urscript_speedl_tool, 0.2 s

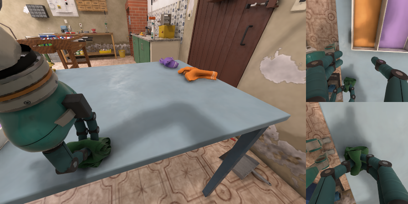R -134 196 132, -3 97 23, -15 -23 96, 5, tips 0 -11 144, 12 11 145, -12 12 146. L -345 117 107, 0 100 0, -29 0 96, 69, tips 0 44 145, 12 -43 147, -12 -43 147. Base. Head -17 34. Camera 235, 0 57 82, 100 0 0

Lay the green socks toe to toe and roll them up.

speedl(in_tool([0.001, -0.002, 0.007, -0.05, 0.00, -0.01]), a=5) # right
rq_move(255) # right
set_thumb([0.000, 0.000, 0.000]) # right
set_index([0.000, 0.000, 0.000]) # right
set_middle([0.000, 0.000, 0.000]) # right
speedl(in_tool([0.000, 0.000, 0.000, 0.00, 0.00, 0.00]), a=5) # left
rq_move(114) # left
set_thumb([0.000, 0.000, 0.000]) # left
set_index([0.000, 0.000, 0.000]) # left
set_middle([0.000, 0.000, 0.000]) # left
set_base([0.000, 0.000, 0.00])
set_head([0.00, 0.00])
